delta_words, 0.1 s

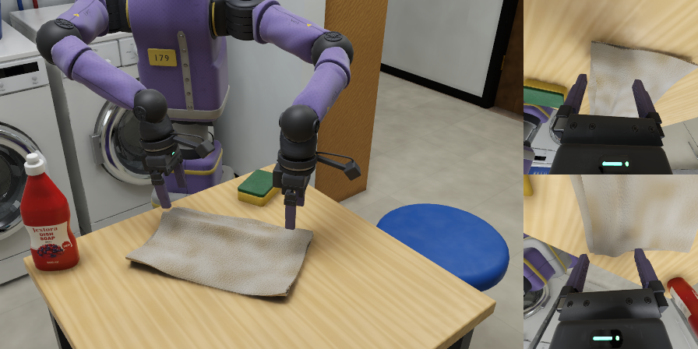R -171 561 892, 17 98 -5, -27 0 -96, 68. L 62 561 826, -1 100 0, -27 0 -96, 68. Camera 638, 0 50 86, 100 0 0

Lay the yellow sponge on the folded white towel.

R left 1 up 2 tipaway 0 open 1 L left 1 away 2 ccw 1 open 1
